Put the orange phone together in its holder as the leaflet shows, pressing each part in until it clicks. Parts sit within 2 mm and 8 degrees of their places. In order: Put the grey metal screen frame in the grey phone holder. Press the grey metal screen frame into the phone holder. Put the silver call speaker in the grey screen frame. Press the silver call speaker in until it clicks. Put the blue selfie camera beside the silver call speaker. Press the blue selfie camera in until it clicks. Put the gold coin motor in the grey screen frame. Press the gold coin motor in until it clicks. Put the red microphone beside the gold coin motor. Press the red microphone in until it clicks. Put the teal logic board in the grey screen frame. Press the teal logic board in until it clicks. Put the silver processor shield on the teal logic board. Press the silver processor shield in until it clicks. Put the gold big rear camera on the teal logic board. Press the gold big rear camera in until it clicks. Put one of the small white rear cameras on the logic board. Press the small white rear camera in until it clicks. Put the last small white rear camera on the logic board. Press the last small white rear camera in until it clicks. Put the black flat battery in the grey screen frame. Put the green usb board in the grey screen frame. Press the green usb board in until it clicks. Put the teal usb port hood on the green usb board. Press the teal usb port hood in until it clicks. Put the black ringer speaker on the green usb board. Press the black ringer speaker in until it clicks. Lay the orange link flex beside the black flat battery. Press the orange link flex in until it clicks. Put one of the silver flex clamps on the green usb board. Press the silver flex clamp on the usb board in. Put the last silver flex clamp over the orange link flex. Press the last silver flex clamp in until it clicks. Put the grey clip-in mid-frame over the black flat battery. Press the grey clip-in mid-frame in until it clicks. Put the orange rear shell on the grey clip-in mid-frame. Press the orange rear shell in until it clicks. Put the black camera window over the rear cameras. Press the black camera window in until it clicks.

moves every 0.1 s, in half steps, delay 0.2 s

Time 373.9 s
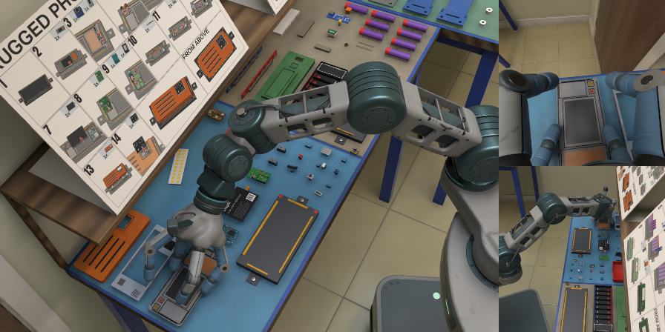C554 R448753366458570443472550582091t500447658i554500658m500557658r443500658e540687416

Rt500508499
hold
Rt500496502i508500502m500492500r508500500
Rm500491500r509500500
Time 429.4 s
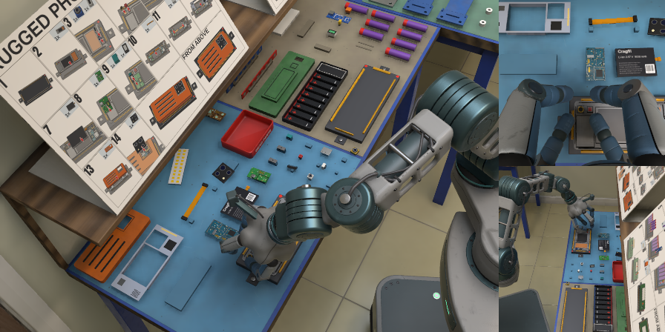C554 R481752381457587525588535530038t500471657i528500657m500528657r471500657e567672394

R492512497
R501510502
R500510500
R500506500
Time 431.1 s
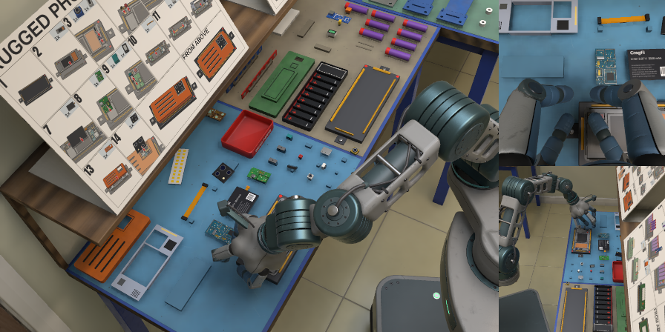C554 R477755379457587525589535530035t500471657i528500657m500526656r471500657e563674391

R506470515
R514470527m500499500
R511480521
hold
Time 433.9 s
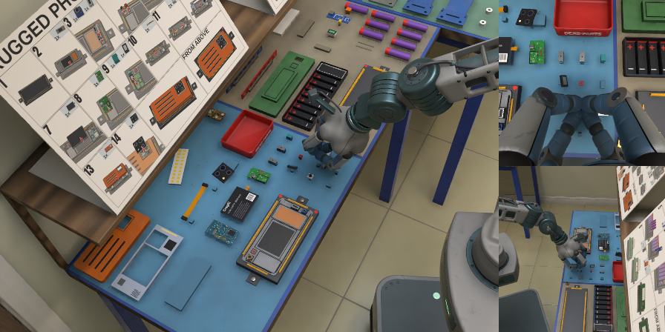C554 R519752439456587524588535533002t500489655i510500654m500510655r490500655e610660416

R465512515500504500500m500492496
R469516515t500503498i494500496
R474520515501502502500i494500497r506500497
R484516509m500493496
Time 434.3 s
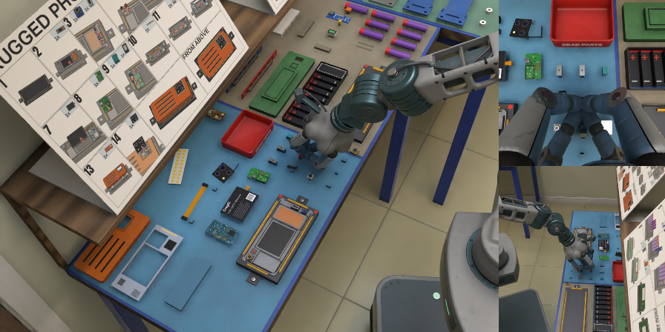C554 R512755443457587525589535530002t500489655i511500655m500510655r489500655e602661417

R494512502m500492496r507500497
R500508500e498508496
R500506500t500500503i501500503m500500503r500500503
R502502499m500499502r500500502
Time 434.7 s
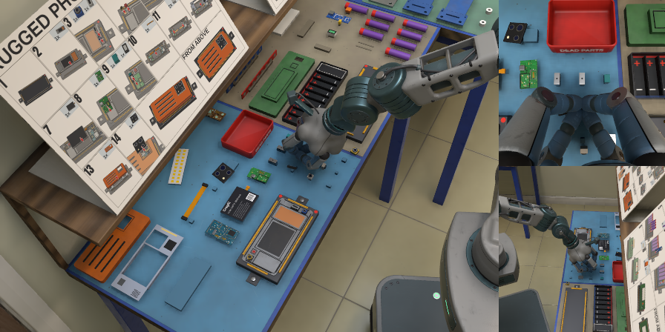C554 R509758444457587525589535530003t500489655i511500655m500511655r489500655e597663418

Rt500502502i499500502m500498502r502500502
Rt500506500i495500500m500495500r505500500
Rt500507499i494500499r506500499
Ri493500499m500495499r506500499
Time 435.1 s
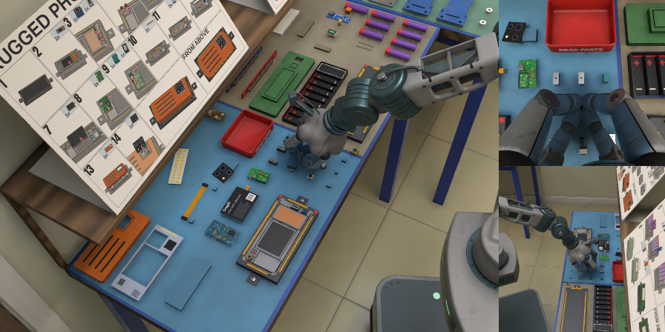C554 R509758445457586526589536530003t500488658i513500658m500511658r488500659e597664418

Rt500507496i492500496m500492496r509500495
Rt500510494i487500493m500487493r514500492
Rt500512493i484500491m500483491r518500490
Rt500512494
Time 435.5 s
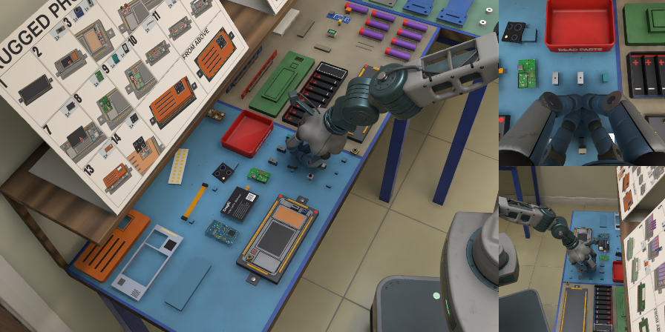C554 R510758445457586526589536529001t500490659i511500659m500510659r489500659e597664418

hold
hold
hold
R500500500
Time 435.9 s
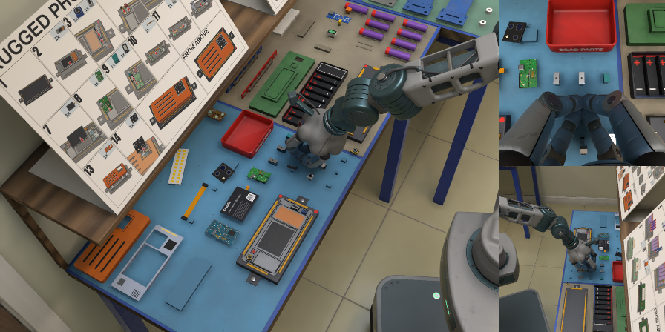C554 R509759444457586526589536530000t500491659i511500659m500509658r489500659e597664418

R502494499
R508484494
R519474488
R543472478
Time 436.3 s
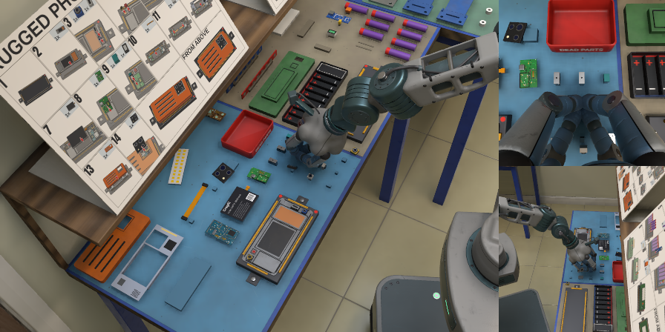C554 R510758444457587525589536530000t500491659i511500659m500509659r489500659e598663418

R557476471
R542484480
R515496494
hold
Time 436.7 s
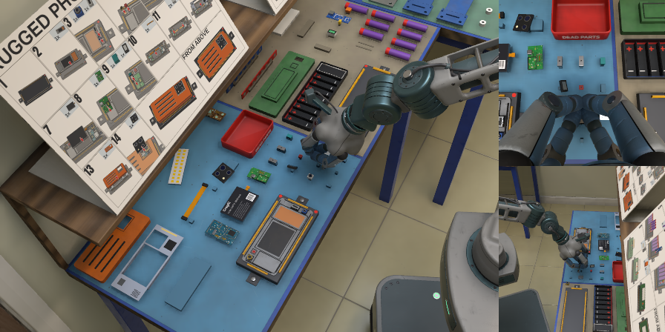C554 R519752439456586526588536530000t500491659i511500659m500509659r489500659e608660416

R500500500
hold
hold
Rt500510495i486500492m500486492r515500492
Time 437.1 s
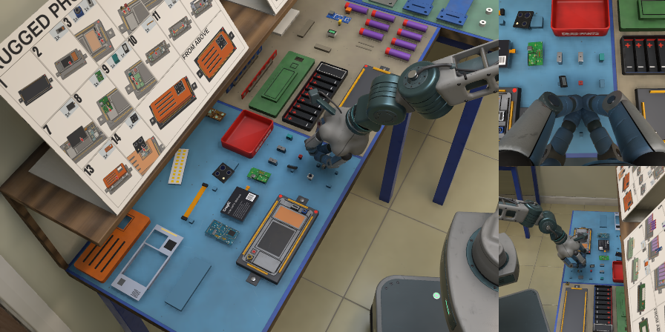C554 R519752439457586525589536530000t500491659i511500659m500509659r489500659e609660415

R499500498t500504497i493500495m500493495r508500495
Rt500497498i501500498m500502498r499500498
R498500496t500495499i503500499m500505499r496500499
R499500498r497500499
hold
Ri501500500
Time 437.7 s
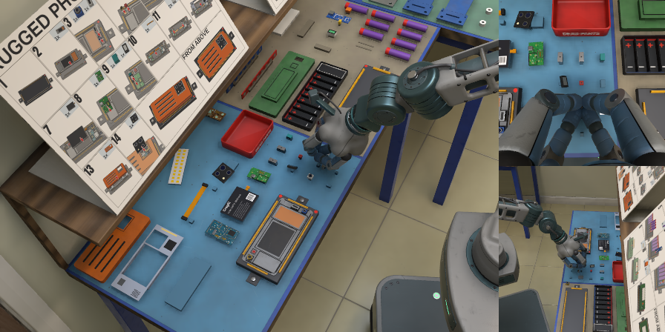C554 R519752439457587525589536530005t500487657i513500658m500512658r487500658e609660415

hold
R494502502
R473510518500496500500
R452520531499494498500
R453526528
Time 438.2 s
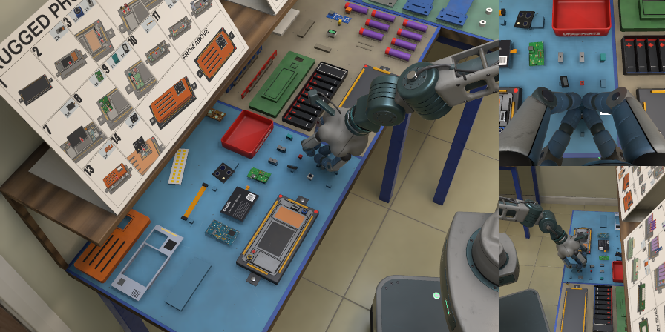C554 R519752439457586525589536530010t500485658i514500658m500515658r485500658e609660415

R467522519500498500500
R484516509
R494512502
R500510500
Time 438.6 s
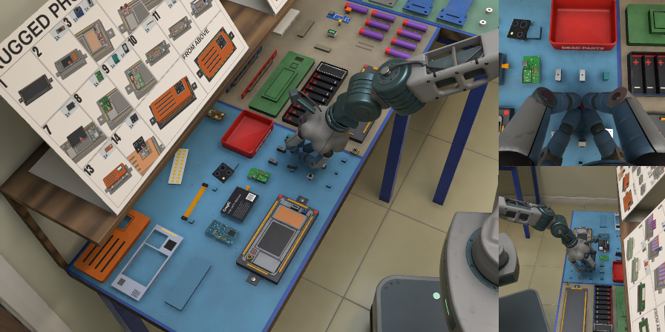C554 R510757444457587524588535532010t500485658i514500658m500515658r485500658e599663418

R500506500
hold
hold
hold
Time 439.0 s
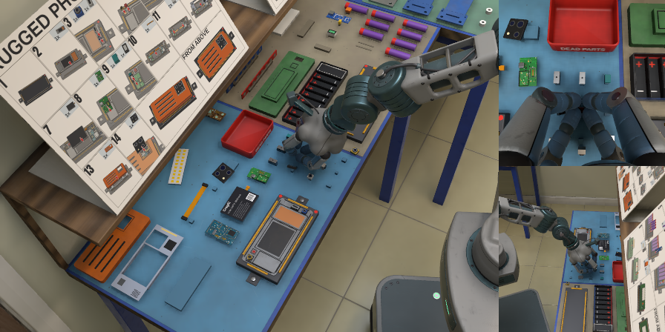C554 R509759445457587524588535532010t500485658i514500658m500515658r485500658e597663419

R502500499501500502500t500505500i495500500m500495500r505500500
hold
Rt500506500i495500500m500494500r505500500
Rt500506499i494500499m500494499r506500499
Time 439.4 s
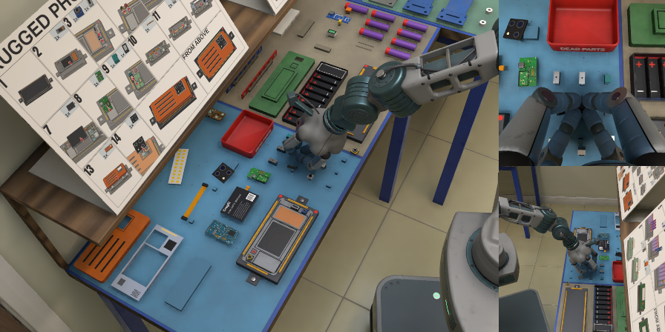C554 R509759445456587524588535532008t500486658i514500658m500514658r486500658e597663419

Rt500505498i494500497m500494497r506500497
Rt500508495i489500494m500489494r512500494
Rt500511494i484500492m500484492r516500492
Ri484500492m500484492r516500492
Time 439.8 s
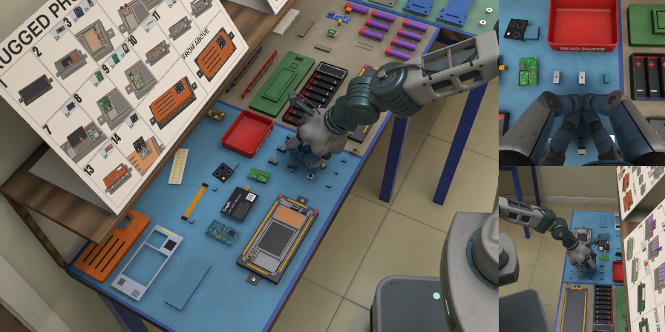C554 R510759445456586524588536532002t500490659i511500659m500511659r489500659e597663419

Rt500511495
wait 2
Rr516500491
hold
R498496501
R499492498
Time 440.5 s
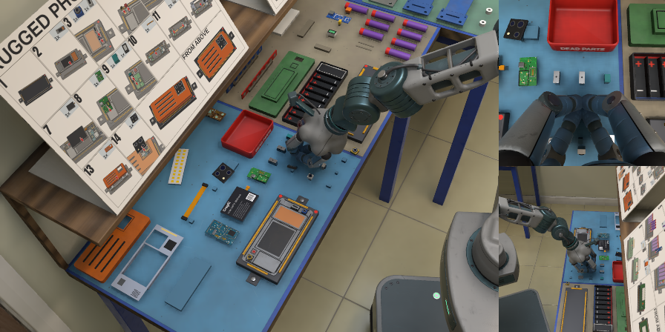C554 R510759445456586524588536532001t500490659i510500659m500510659r489500659e597663419

R508482494
R521474489
R542472476
R556476468499500498500
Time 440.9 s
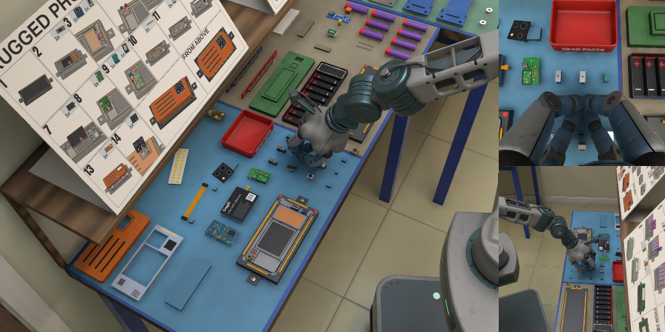C554 R511756444456586524588536533001t500491659i510500659m500510659r489500659e599663418

R540486477
R514496492
hold
hold
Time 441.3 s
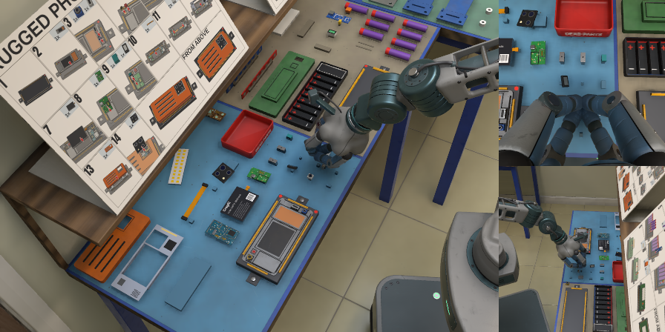C554 R519752439456587524588536533001t500491659i510500659m500510659r489500659e610660416

R498500496
R484496477
R469490452
R452490427502502499500e460508482
